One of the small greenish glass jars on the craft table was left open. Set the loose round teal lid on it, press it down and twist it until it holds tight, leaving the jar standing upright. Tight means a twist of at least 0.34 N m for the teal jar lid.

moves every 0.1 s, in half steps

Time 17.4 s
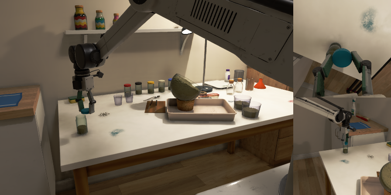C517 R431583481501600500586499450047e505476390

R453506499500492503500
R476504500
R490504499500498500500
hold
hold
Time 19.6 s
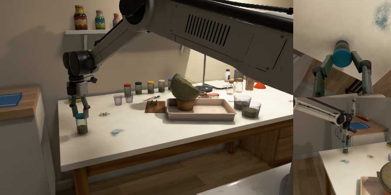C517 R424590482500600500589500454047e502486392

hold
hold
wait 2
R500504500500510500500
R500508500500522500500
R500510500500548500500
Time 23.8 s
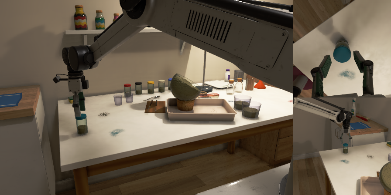C517 R424585482500600500501500600058e502483391

R500500500500500500460
R500500500500500500460
R500500500500500500460
R500500500500500500467
hold
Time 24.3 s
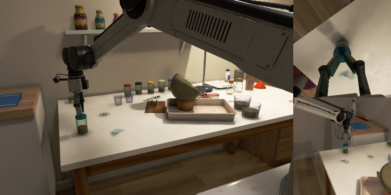C517 R424585482500600500501500600011e502483391

hold
hold
R500502500
R500512500
R500524500
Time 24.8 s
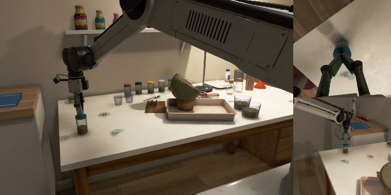C517 R424586482500600500501500600000e502483391

R499532501
R499532501
R499534501
R497542503
R497548503
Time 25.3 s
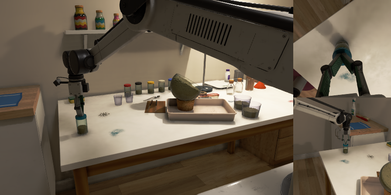C517 R424589482500600500501500600000e502486392

R497552503499502499500
R497552503499514499500
R497552503499528499500
R497550503500540500500
R497550503500542500500
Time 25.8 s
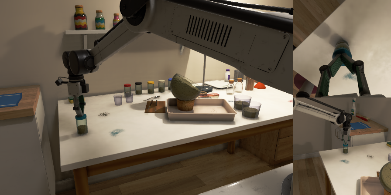C517 R424589482500600500518500598002e502487392

R497550503500540500500
R497548503499538499500
R497548503499534499500
R497546503500528500500
R497542503500518500500
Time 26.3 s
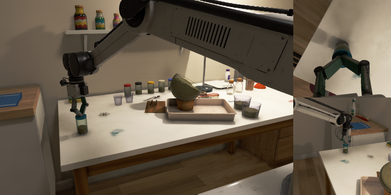C517 R424591482500600500539500592016e501488392

hold
hold
hold
hold
hold
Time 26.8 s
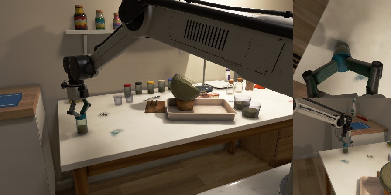C517 R424594482500600500543500590063e501490392

R500498500
R501486499
R501474499
R501466499
R501468499
